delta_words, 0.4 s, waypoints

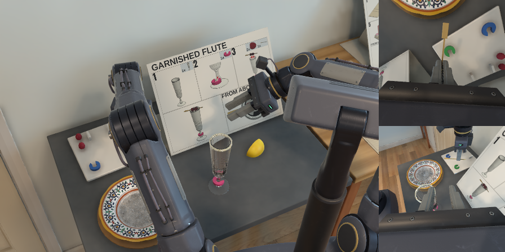R 95 887 899, -82 57 -6, -7 0 100, 31. L -184 1041 972, 0 100 0, -99 0 15, 2. Base. Camera 1150, -1 72 69, 100 2 0

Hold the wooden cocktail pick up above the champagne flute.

R right 0 tipright 1 L right 50 up 40 near 30 ccw 31 open 2 B500500500
